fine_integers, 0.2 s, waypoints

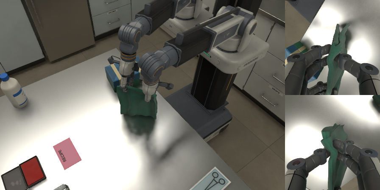R 647 146 1051, 19 10 -98, -77 -61 -21, 0, tips 0 -7 144, 12 7 145, -12 8 145. L 582 231 1054, -18 -24 -95, 76 58 -29, 0, tips 0 7 143, 12 -7 145, -12 -8 145. Camera 963 734 1810, -36 -53 -77, -82 57 0
64679,14575,105078,-26653,12944,-1922,0,0,-680,14373,1151,735,14508,-1152,753,14528,58217,23150,105353,-13332,-27382,4635,0,0,702,14329,1151,-692,14462,-1152,-772,14500

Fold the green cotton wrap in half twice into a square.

64690,14555,105084,-26652,12948,-1926,0,0,204,13962,1152,42,14210,-1151,87,14283,58201,23163,105365,-13330,-27383,4637,0,0,-57,14000,1151,-121,14240,-1152,-129,14223
